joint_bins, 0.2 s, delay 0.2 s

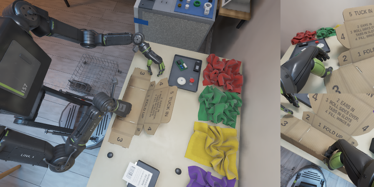R joints 36 13 -51 103 27 -96 70, 428 9 847, -30 28 -91, 93 -11 -34, 0, tips 14 33 123, 21 45 122, 7 45 122, -12 45 121, -28 49 109. L joints 26 24 -6 73 65 -57 -12, 591 232 836, 7 -54 -84, -97 15 -18, 31, tips 16 -25 124, 21 -70 125, 4 -73 125, -13 -75 122, -28 -77 109. Torso joints 443. Base. Camera 565 -213 1615, -6 37 -93, 99 12 -1

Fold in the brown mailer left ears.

131 129 129 129 131 126 124 0 128 128 128 128 128 128 128 128 128 128 128 128 128 128 128 128 128 128 128 128 128 128 105 128 128 128 128 128 128 128 128 128 128 128 128 128 128 128 128 128 128 128
